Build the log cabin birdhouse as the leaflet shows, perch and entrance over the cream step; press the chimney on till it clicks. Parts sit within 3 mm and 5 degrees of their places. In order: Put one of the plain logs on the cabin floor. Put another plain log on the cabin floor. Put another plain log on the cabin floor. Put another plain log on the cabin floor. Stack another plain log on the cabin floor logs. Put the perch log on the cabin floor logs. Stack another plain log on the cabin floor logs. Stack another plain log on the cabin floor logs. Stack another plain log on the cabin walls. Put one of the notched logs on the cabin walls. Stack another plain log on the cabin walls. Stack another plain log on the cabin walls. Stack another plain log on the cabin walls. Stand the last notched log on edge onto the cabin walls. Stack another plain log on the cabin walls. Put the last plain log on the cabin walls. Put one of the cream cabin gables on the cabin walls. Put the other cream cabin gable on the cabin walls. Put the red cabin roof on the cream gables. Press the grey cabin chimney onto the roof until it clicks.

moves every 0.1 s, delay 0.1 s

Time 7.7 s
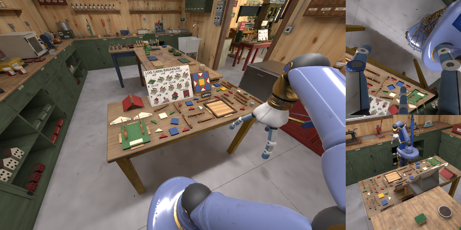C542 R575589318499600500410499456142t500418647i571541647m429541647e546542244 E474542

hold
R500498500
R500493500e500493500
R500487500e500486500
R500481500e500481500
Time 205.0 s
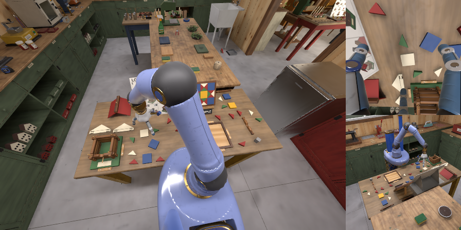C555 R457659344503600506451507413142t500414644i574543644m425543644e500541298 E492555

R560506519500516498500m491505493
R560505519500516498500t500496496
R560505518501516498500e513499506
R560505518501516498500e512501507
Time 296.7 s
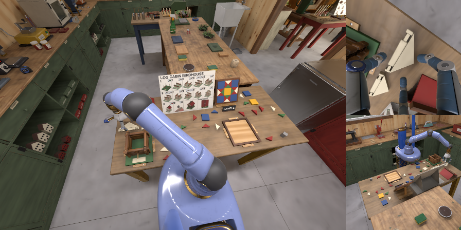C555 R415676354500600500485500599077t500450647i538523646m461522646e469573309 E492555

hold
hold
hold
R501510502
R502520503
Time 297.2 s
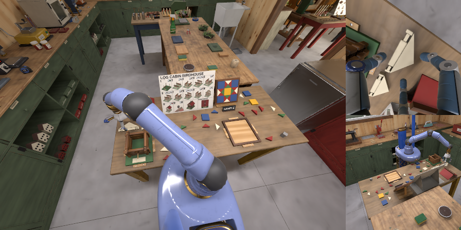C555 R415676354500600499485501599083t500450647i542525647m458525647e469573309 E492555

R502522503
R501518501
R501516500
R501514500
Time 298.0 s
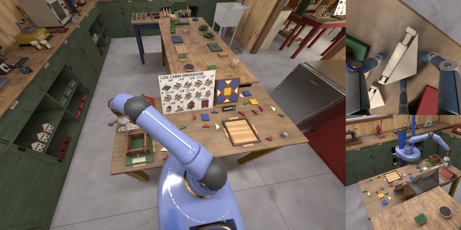C555 R416689355500600500485501599083t500450647i543525647m457525647e467580312 E492555

Rt500503500i498498500m502499500
Rt500508500i493496500m507496500
Rt500503500i496498500m504498500
Rt500514497i483490496m518490496
Rt500504500i497498500m503498500
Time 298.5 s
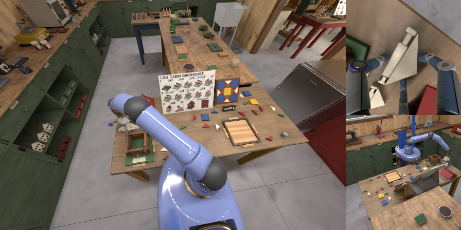C555 R416689355500600500485501599071t500456647i538522647m462522647e467580311 E492555

Rt500501500i499499500m500499500
Rt500510499i489493498m510493498
Rt500519495i477486492m522486492
Rt500524492i472483488m528483488
Rt500521494i477485491m523486491
Rt500517495i481487493m519488493
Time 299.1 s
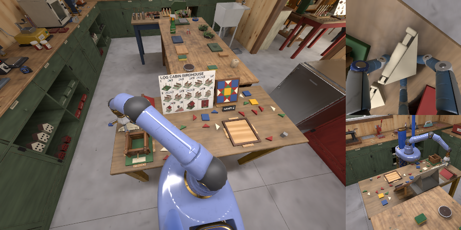C555 R416689355500600499485501599061t500460646i532519646m468519646e467580311 E492555

Rt500515497i484489495m516489495
Rt500513497i486490496m514490496
R501497500t500512497i488490496m512491496
R501486500t500511498i489491497m511491497
R503473501501501500500
R519468503501506500500
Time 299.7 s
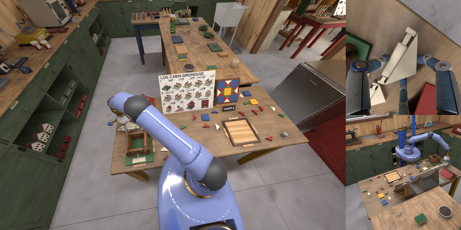C555 R416685355500600500485500599062t500459646i532519646m468519646e468579311 E492555

R537471505500512500500t500512497e519465493
R549474506499516500500e523464493
R554478507499518500500
R557488508499519500500
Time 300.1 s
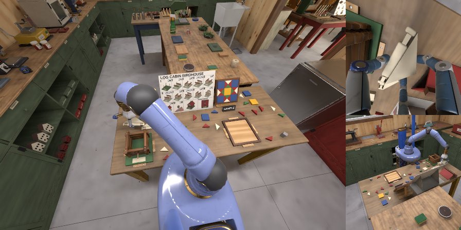C555 R432672357499600500504500600062t500459646i533519646m468519646e475564308 E492555

R560498509499519499500t500513497i489490496
R561504509500520499500
R560505508500520499500
R561506508500520499500
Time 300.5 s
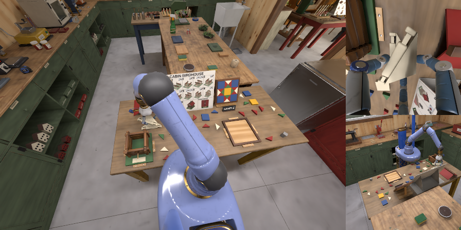C555 R458672361499600501533500594062t500459646i533519646m468519646e486554308 E492555

R560507508499519500500
R560507509499519500500
R560506509500519499500
R558506508500519499500t500512497i489490496m510490496
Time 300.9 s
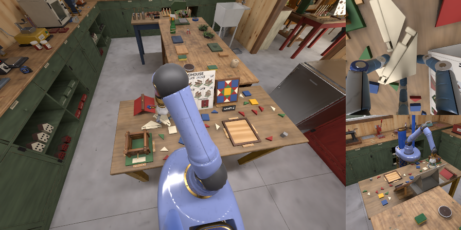C555 R484675365499600500559501581062t500459646i533519646m468519646e496551312 E492555

R555506507500518499500
R545505506500514500500
R531503504500510500500t500515497i488489496m512490497
R516501502500506499500t500517496i487488495m513490496
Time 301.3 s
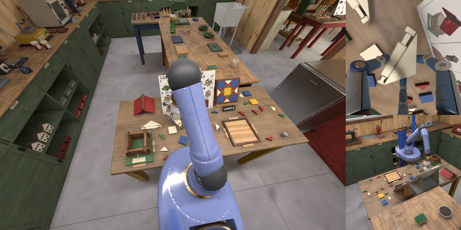C555 R506677368499600500577501564062t500458646i532518646m468518646e505550317 E492555

hold
R500500500t500516496
hold
hold
B497494500
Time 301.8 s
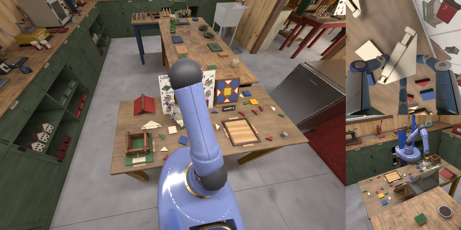C555 R508677368500600500579500562061t500458646i533518646m468518646e506550318 E492555

B493484500
Rt500515497i488488496m512489496 B489474500
B485467500
B483463501
